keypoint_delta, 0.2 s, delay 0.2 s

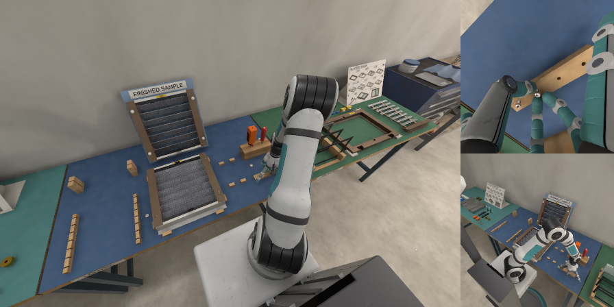R 231 814 555, 0 100 0, -40 0 92, 15, tips 0 -15 145, 110 -36 132, 10 13 145, -9 12 145, -110 -36 132. Base. Camera 846, 0 77 64, 100 0 0

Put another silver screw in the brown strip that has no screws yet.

R500500500498500505502500495t500501502i503499497m499498501r501499501l497499497 B500500500
